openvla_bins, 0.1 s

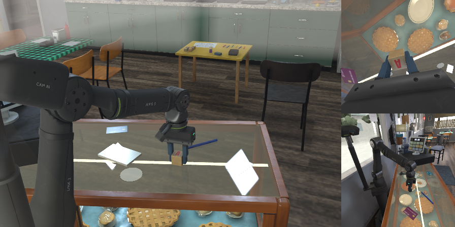R 26 155 1175, 4 90 44, -94 -12 33, 37. Camera 676, -3 -90 -44

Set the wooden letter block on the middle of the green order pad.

126 124 128 128 128 128 1
